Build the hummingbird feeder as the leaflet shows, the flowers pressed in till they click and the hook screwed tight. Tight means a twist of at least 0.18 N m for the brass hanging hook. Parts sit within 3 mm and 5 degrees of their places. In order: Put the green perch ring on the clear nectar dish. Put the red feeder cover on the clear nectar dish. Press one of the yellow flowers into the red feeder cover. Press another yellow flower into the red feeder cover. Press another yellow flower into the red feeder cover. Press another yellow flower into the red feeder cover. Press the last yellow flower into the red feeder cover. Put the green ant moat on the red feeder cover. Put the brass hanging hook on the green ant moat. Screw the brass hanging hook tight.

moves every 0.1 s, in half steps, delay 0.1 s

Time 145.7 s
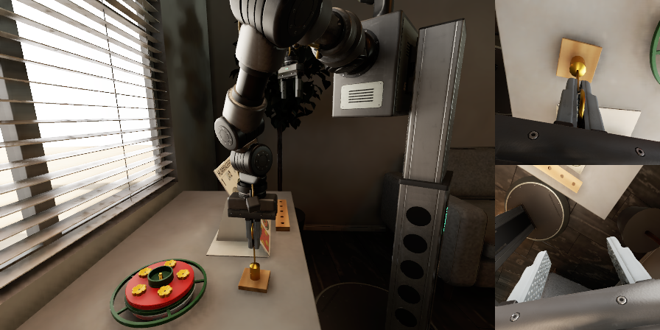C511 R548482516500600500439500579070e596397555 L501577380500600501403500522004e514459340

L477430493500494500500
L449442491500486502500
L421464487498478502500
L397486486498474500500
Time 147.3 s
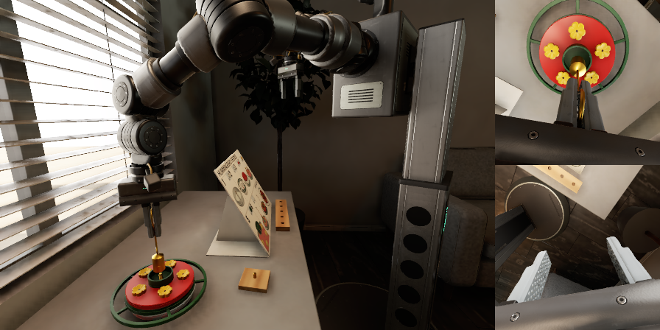C511 R548482516500600500439500579070e596397555 L446563370500600500404500472004e497462354

L500508500
L500518500
L502522500
L500518502
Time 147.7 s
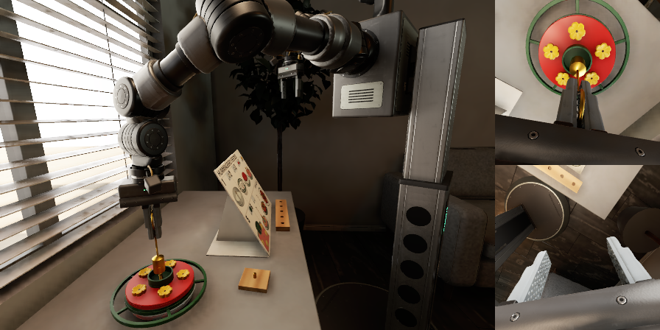C511 R548482516500600500439500579070e596397555 L446565370500600500404500472004e496462355

L500514500
L500512500
hold
L502504500
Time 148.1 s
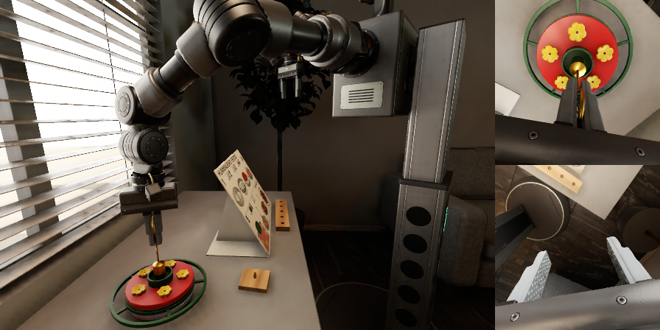C511 R548482516500600500439500579070e596397555 L446568370500600500404500472004e495463356

hold
hold
L502506500498542500500
L502506500498584500500
L502506500498608500500
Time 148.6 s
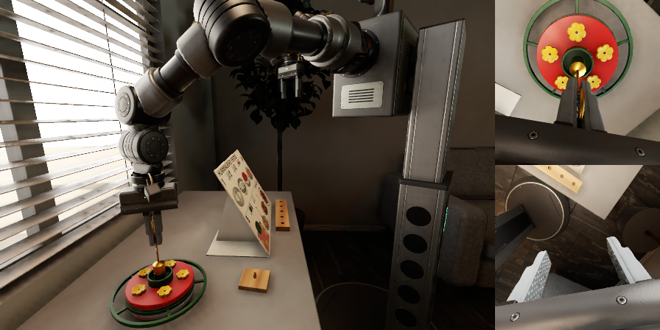C511 R548482516500600500439500579070e596397555 L446568370500600500402500480004e495463356

L502506500498612500500
L502506498500612500500
L502506498500612502500
L500506498500612502500
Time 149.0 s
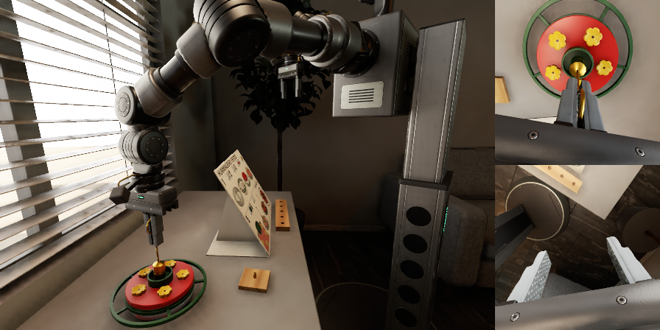C511 R548482516500600500439500579070e596397555 L446568370500600501419500559004e495463356

L500506498500612502500
L500506498500612502500
L500506498500612502500
L500506500500612502500
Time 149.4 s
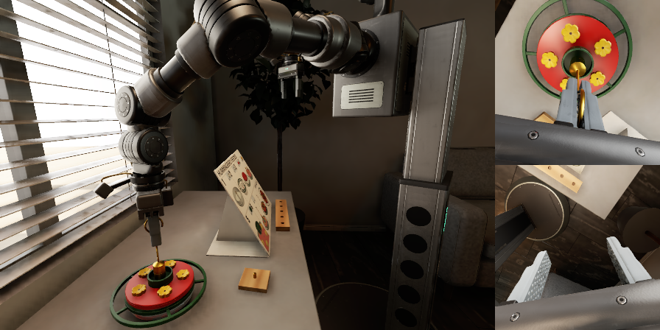C511 R548482516500600500439500579070e596397555 L447568370500600500472500596004e495463356

L500506500500612502500
L500506500500614502500
L500506500500614502500
L500506500502612500500
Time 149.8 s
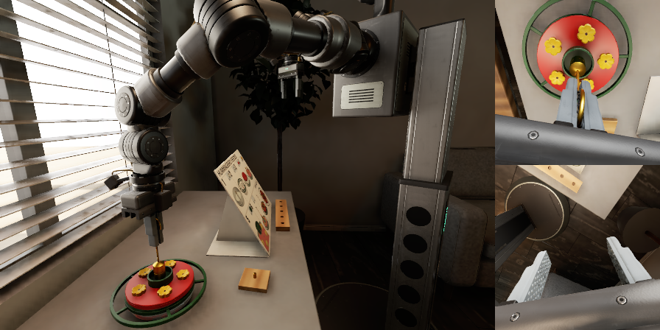C511 R548482516500600500439500579070e596397555 L447568370500600500554500584004e495463356

L500506500502612500500
L500506500502612500500
L500506500502612500500
L500506500502612500500
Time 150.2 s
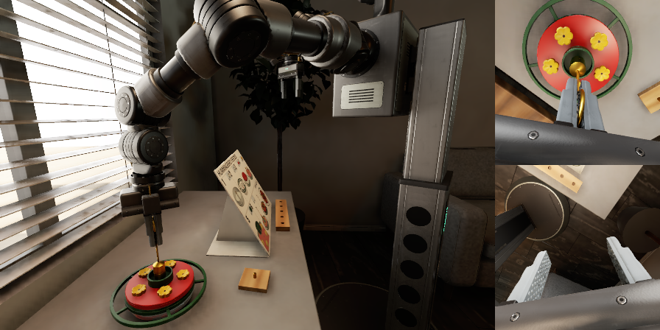C511 R548482516500600500439500579070e596397555 L446568370500600500594500534004e495463356

L500506500502606500500
L500506500502570500500
L500506500502532500500
hold
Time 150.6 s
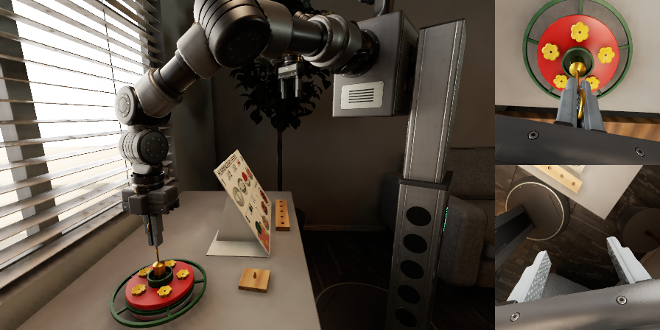C511 R548482516500600500439500579070e596397555 L446568370500600500595500467004e495463356

hold
L500508500500500500540
L500508500500500500540
L500508500502500500540
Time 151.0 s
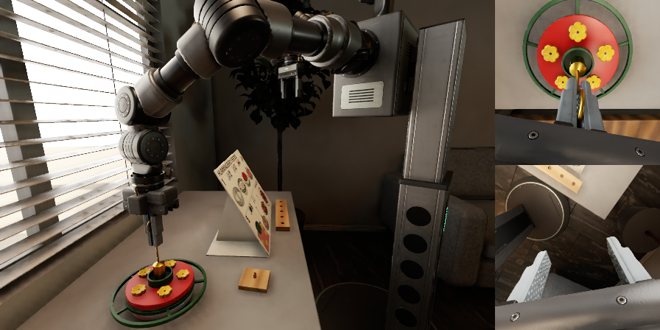C511 R548482516500600500439500579070e596397555 L446568370500600499594500466004e495464356

L500506500502500500540
L500500500500500500530
hold
hold
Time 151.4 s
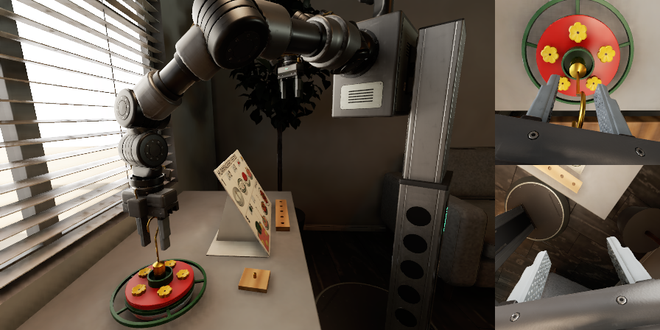C511 R548482516500600500439500579070e596397555 L446570370500600500594500466050e495464356

hold
hold
hold
L500498500500494500500
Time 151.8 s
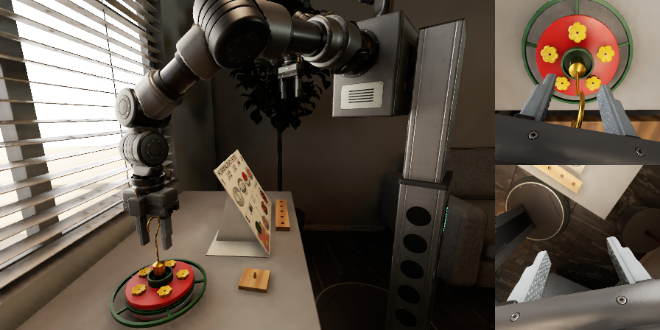C511 R548482516500600500439500579070e596397555 L446569370500600500594500466052e495464356

L502498502500456500500
L502496502500412500500
L502498500500386500500
L500498500500380500500
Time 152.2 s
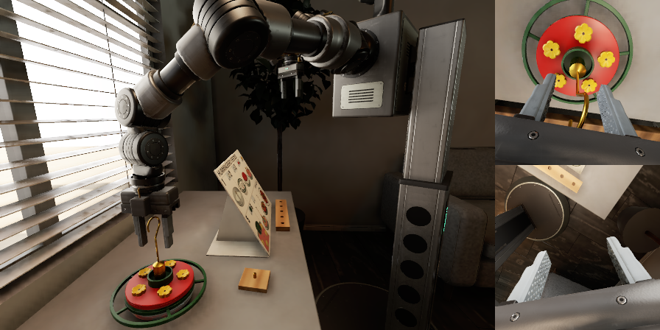C511 R548482516500600500439500579070e596397555 L446569370500600500600500503052e495464356

L500498500500380500500
L500498500500380500500
L500496500500380500500
L502498500500380500500
